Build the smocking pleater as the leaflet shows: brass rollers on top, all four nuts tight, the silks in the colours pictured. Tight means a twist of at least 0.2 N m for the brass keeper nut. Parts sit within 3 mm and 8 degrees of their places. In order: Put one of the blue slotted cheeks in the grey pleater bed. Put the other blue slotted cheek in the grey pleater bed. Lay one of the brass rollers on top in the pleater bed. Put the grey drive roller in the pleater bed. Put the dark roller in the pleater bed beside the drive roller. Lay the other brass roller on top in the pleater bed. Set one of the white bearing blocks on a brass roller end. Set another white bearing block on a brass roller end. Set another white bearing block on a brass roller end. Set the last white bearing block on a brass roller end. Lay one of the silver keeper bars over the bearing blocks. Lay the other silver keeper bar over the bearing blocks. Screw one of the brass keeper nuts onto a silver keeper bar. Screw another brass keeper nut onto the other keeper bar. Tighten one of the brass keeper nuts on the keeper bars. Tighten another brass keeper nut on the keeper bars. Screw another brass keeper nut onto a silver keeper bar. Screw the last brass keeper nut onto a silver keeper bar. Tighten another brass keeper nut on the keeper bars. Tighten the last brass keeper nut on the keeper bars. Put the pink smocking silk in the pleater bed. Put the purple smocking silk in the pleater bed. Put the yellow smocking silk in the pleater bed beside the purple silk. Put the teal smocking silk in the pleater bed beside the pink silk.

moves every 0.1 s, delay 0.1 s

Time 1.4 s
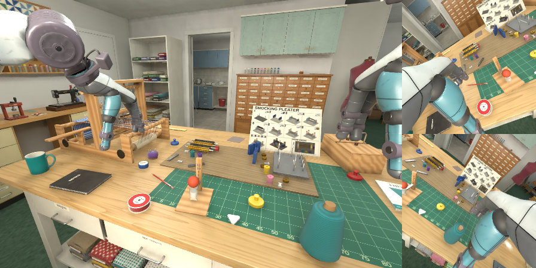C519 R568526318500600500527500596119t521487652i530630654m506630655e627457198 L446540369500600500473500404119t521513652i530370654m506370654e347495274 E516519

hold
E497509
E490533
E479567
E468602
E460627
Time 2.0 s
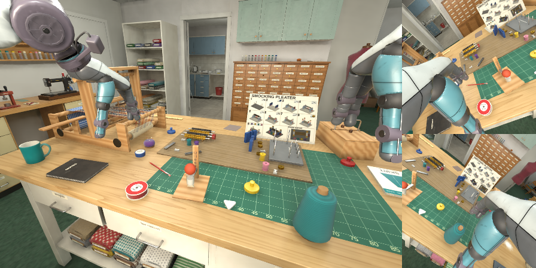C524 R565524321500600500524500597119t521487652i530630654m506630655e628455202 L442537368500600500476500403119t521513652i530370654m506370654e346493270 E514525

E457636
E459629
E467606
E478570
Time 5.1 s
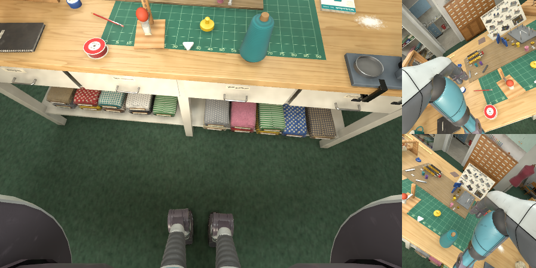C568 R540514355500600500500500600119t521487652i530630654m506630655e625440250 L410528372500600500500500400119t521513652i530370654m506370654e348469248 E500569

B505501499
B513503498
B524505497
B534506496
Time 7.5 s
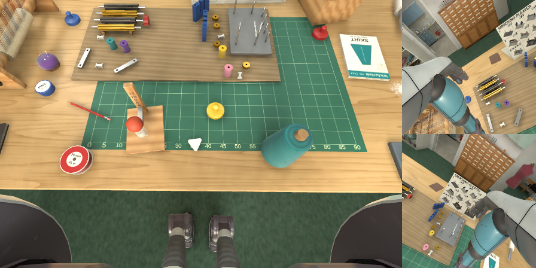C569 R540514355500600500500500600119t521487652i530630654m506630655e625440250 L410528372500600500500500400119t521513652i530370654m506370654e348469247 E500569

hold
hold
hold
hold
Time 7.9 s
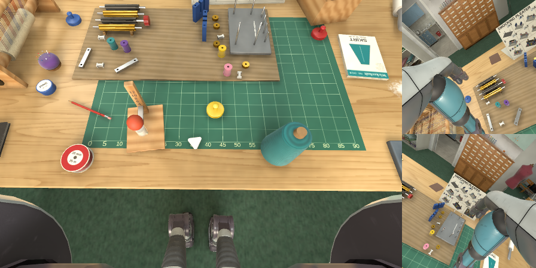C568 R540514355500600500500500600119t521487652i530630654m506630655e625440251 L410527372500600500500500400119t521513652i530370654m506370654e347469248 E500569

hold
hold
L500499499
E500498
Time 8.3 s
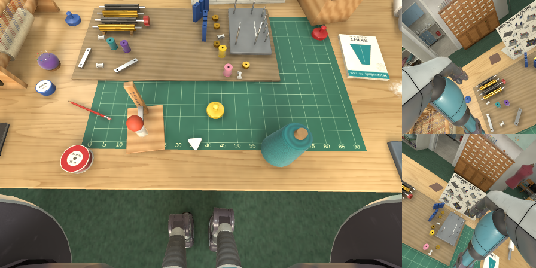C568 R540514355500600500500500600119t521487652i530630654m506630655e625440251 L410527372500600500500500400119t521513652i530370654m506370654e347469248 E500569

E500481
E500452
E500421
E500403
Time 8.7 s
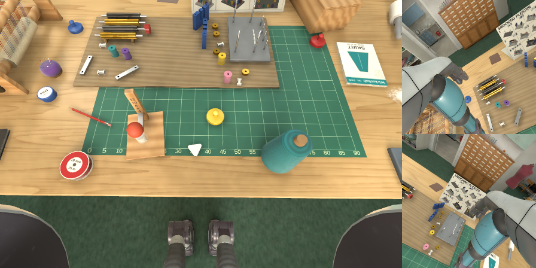C565 R540515354500600500500500600119t521487652i530630654m506630655e625441249 L410528370500600500500500400119t521513652i530370654m506370654e347469246 E500565

E500408
E500434
hold
hold
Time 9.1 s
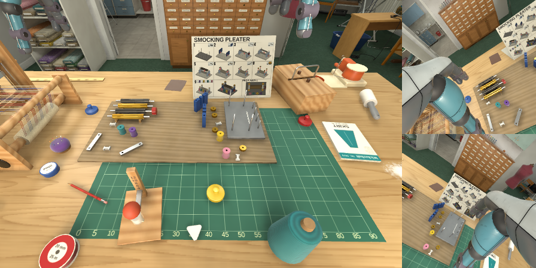C544 R540521348500600500500500600119t521487652i530630654m506630655e625447243 L410534365500600500500500400119t521513652i530370654m506370654e347476241 E500544

hold
hold
hold
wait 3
R501500500500500501500
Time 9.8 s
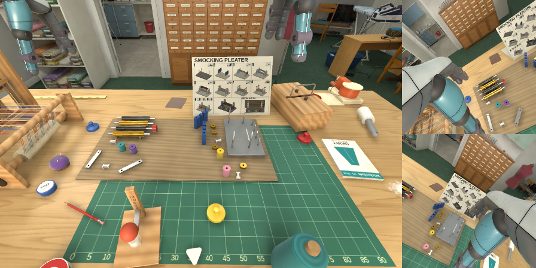C541 R540522347500600500500500600119t521487652i530630654m506630655e625448243 L410535364500600500500500400119t521513652i530370654m506370654e347477240 E500541

R503500500500501502500
R505500501500502503500
R506500501500502503500e504502495
R507499501500503504500e506503493
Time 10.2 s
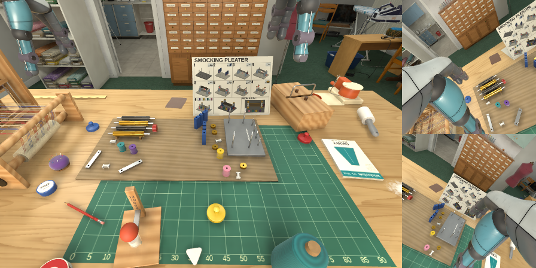C541 R542522347497600500502500600119t521487652i530630654m506630655e626449242 L410535364500600500500500400119t521513652i530370654m506370654e347477240 E500541

R509499501501503506500e508505491
R510500501501504507500e512507491
R512500501500504508500e513508490
R514500501500505509500e514509489
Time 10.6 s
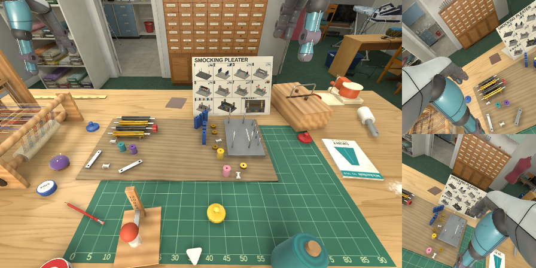C541 R545522348489599501506500600119t521487652i530630654m506630655e630451239 L410535364500600500500500400119t521513652i530370654m506370654e348477240 E500541

R515500502500505510500e515511488
R515500502501506511500e516513487
R516500502501506512500e518515486
R517501501500506513500e519517485
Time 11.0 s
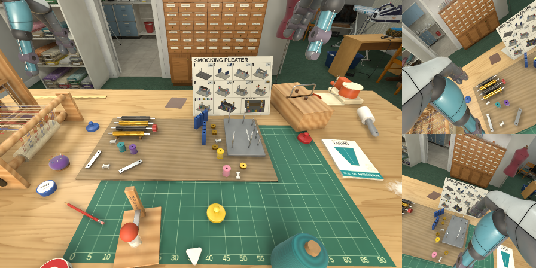C541 R550522348475597503514501599119t521487652i530630654m506630655e636455234 L410535364500600500500500400119t521513652i530370654m506370654e347477240 E500541

R518501501500507514500e520518485
R517503501500507516500e520521485
R517502501500507517500e521522484
R518504501500507517500e521525485
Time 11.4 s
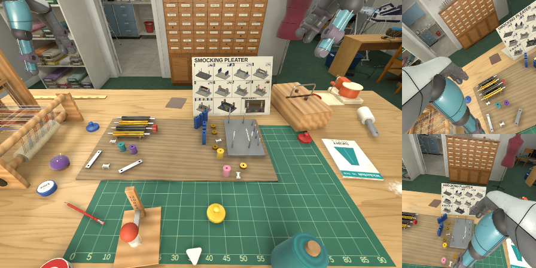C541 R556522349455589506522504597119t521487652i530630654m506630655e644462228 L410535364500600500500500400119t521513652i530370654m506370654e347477240 E500541

R517502502500508518500e522527485
R517504502500508520500e522530486
R516505503500508521500e521532486
R515505503500507522500e521534487
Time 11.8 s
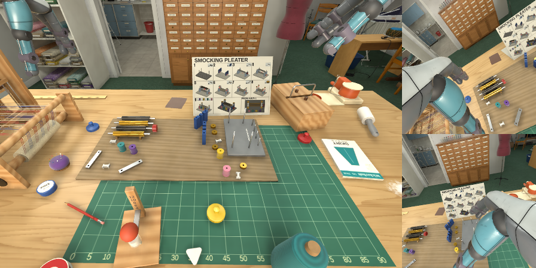C541 R562522350434574512531512595119t521487652i530630654m506630655e653474222 L410535364500600500500500400119t521513652i530370654m506370654e347477240 E500541

R513506503499507523500e521537489
R512506503499507523500e520538490
R511509503498507524500e519540493
R508508504498506525500e518543495
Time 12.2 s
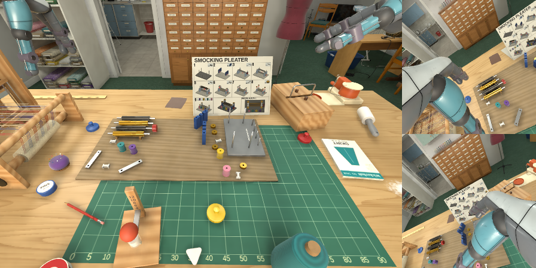C541 R567524352416551519534523591119t521487652i530630654m506630655e661488218 L410535364500600500500500400119t521513652i530370654m506370654e347477240 E500541

R506508505498506526500
R504511505497506527500
R501509506497505528500
R498511506496504528500
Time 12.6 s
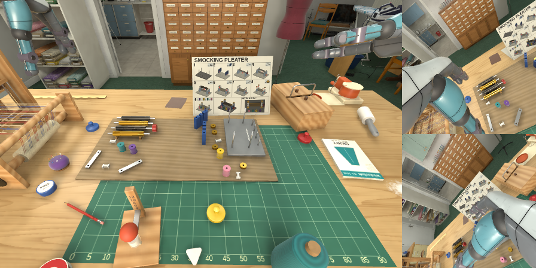C541 R568526354405517525530538587119t521487652i530630654m506630655e668506216 L410535364500600500500500400119t521513652i530370654m506370654e347477240 E500541

R496512507495503528500e509551511
R493512508495503528500e508553512
R489512508495502528500e505553516
R485512508494501529500
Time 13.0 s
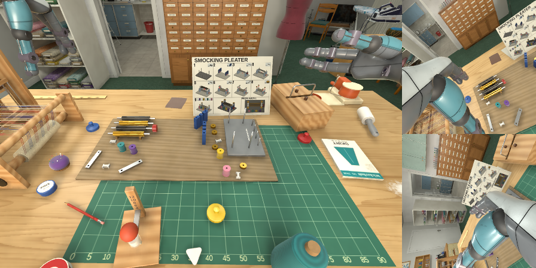C541 R566529357406482529516553583119t521486652i530630654m506630655e672527220 L410535364500600500500500400119t521513652i530370654m506370654e347477240 E500541

R481513509493500529500
R478513510492499529500
R476512511490499529500
R476510514488498530500
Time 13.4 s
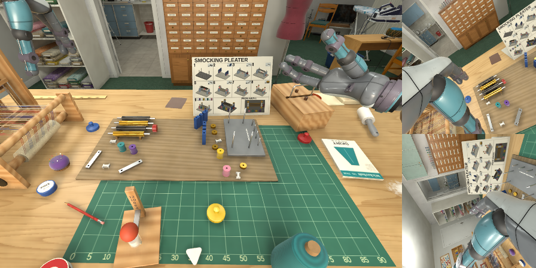C541 R559532361420449532491563577119t521486652i530630654m506630655e672547229 L410535364500600500500500400119t521513652i530370654m506370654e347477240 E500541

R477507519484498533500
R480510527478498537500e486535540
R488508537473498540500e485525541
R495510544470498541500e484519540
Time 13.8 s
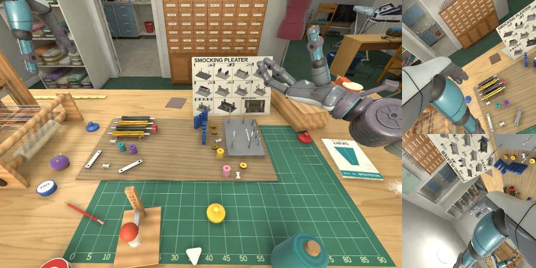C541 R552534370450427547458568560119t521486652i530630654m506630655e667563243 L410535364500600500500500400119t521513652i530370654m506370654e347476240 E500541

R500510547469498539500e485512537
R502511545469497537500e486506533
R502512542469497536500
R500512540469498535500
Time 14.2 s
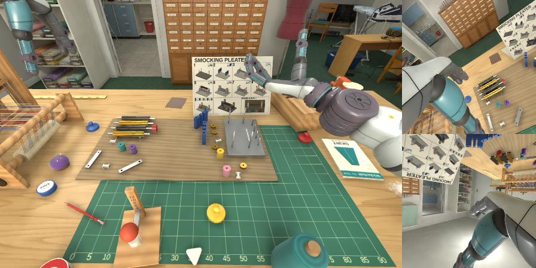C541 R553539390486436576421553531119t521486652i530630654m506630655e661570259 L410535364500600500500500400119t521513652i530370654m506370654e348477240 E500541

R496514537470498534500
R492514534470497533500
R487513531470497533500
R483512527471497532500e486490529
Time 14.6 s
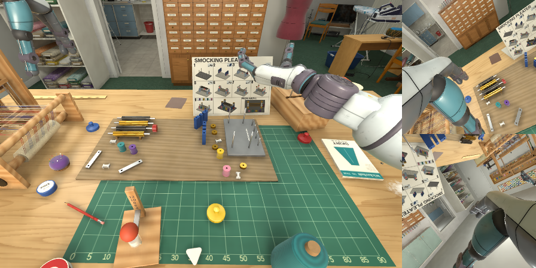C541 R552546406506471596402518512119t521486652i530630654m506630655e655571270 L410535364500600500500500400119t521513652i530370654m506370654e348476240 E500541

R478512523471497531500
R476510520471497530500
R473507517471497530500
R471505514472498529500e484487527
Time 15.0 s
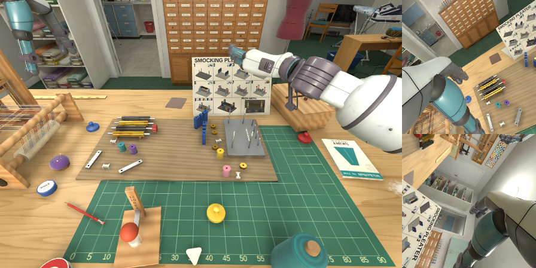C541 R543553415506514599403478509119t521486652i530630654m506630655e649568282 L410535364500600500500500400119t521513652i530370654m506370654e348476240 E500541

R470504512472498526500e484485526
R471503510473499524500e484484525
R472502509474499521500
R474503508475500517500
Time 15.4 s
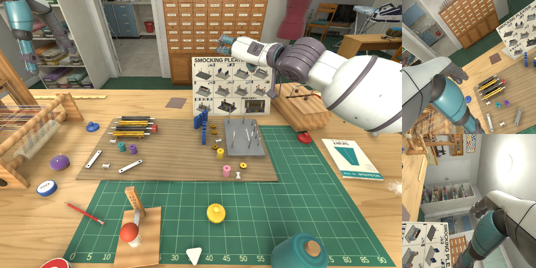C541 R531556419492551586416450522119t521486652i530630654m506630655e642563293 L410535364500600500500500400119t521513652i530370654m506370654e348476240 E500541

R478503508476500513500
R480507507478501509500
R484508507479501505500
R487510505481500501500
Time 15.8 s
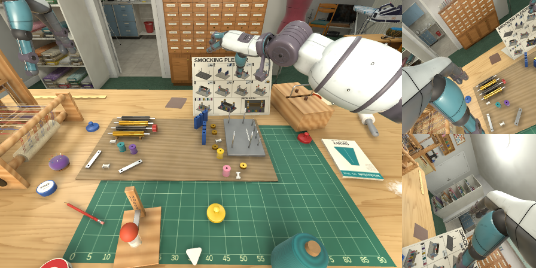C541 R522559422483573566425447540119t521486652i530630654m506630654e635557302 L410535364500600500500500400119t521513652i530370654m506370654e348476240 E500541

R491509504482499497500e484480517
R493512501483498494500e484481516
R494510499485496493500e484482515
R495511497486494492500e484484514
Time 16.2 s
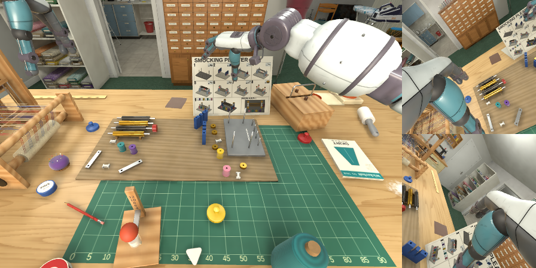C541 R518563422485587548423459549119t521486652i530630654m506630654e628550309 L410535364500600500500500400119t521513652i530370654m506370654e348476240 E500541

R497508495487493492500e485484513
R497506493488492492500e485485512
R498504491488492492500e485485511
R497500490489491493500e485485510
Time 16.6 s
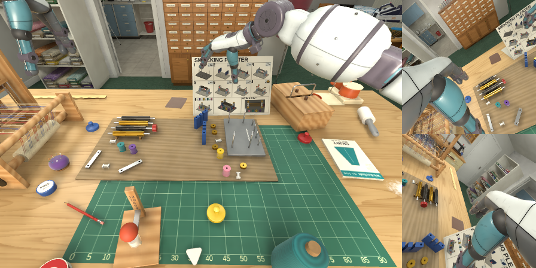C541 R517568419492596528414479547119t521486652i530630654m506630654e622544314 L410535364500600500500500400119t521513652i530370654m506370654e348477240 E500541

R497499490490491494500e486486509
R497498490491491495500e488487508
R497497490492491496500e488488508
R498496490493491497500e489489507
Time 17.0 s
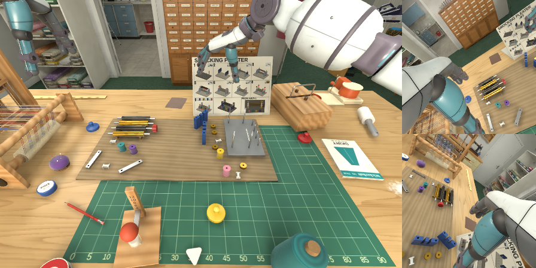C541 R516568414497599514407492537119t521486652i530630654m506630654e617539318 L410535364500600500500500400119t521513652i530370654m506370654e348476240 E500541

R498493491494491497500e490489505
R498494491494492498500e490490506
R498495492494493498500e491492505
R498494493495494499500e493493503
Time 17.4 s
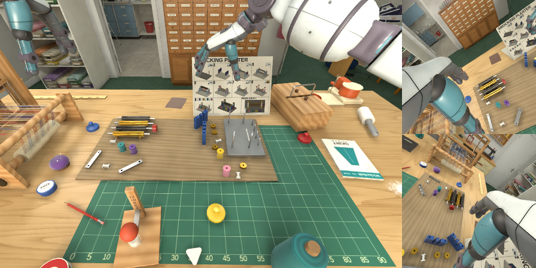C541 R515565410499600506403497526119t521486652i530630654m506630654e613535320 L410535364500600500500500400119t521513652i530370654m506370654e347476240 E500541

R498495494496495499500e494494502
R499495495497496499500e495494502
R499497496498497499500e496496502
R500497497499497500500e498497501
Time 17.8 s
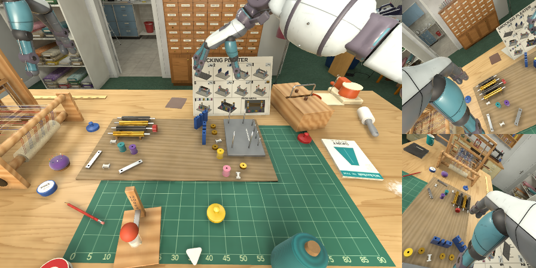C541 R514564407500600501402500519119t521486652i530630654m506630654e611532321 L410535364500600500500500400119t521513652i530370654m506370654e348476240 E500541

R500498499499498500500
hold
hold
hold
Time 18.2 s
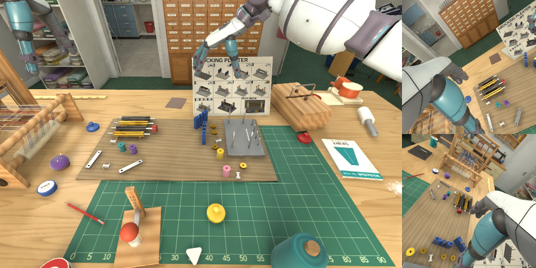C541 R514563407500600500401500517119t521486652i530630654m506630654e610532322 L410535364500600500500500400119t521513652i530370654m506370654e347477240 E500541

hold
hold
Ri501500500
Ri502500500m502500500
Ri503500500m503500500
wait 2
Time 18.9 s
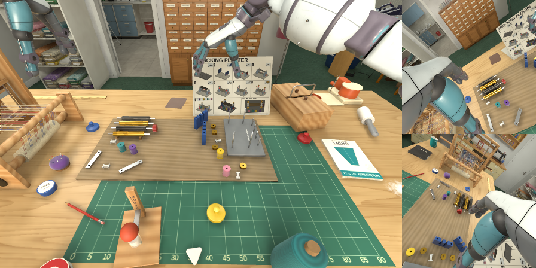C541 R514563407500600500401500517119t521486652i532629654m508630655e610532322 L410535364500600500500500400119t521513652i530370654m506370654e347477240 E500541

hold
Ri501500500
hold
R497504500t500503501i500494501m500497500
R493512500500498500500t500506501i500491501m500493500
R487524500500495500500t500509501i500489500m500490500
R481535501500493500500t500510501i500490500m500489500
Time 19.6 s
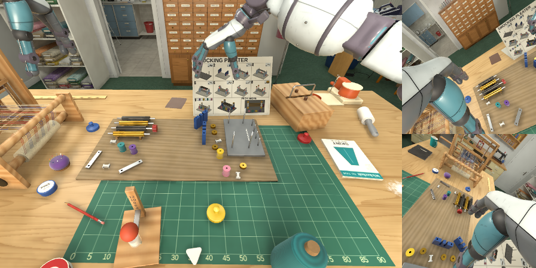C541 R514564407500600500401500517119t522488652i533625655m509629654e609533322 L410535364500600500500500400119t521513652i530370654m506370654e347477240 E500541

R479543501500493500500t500510500i500490500m500490500e486520508
R482545500500494500500t500511500i500490500m500490500e489520506
R488545499500495500500t500510500i500489500m500489500e493521503
R493544499t500510500i500489500m500489500e496522501
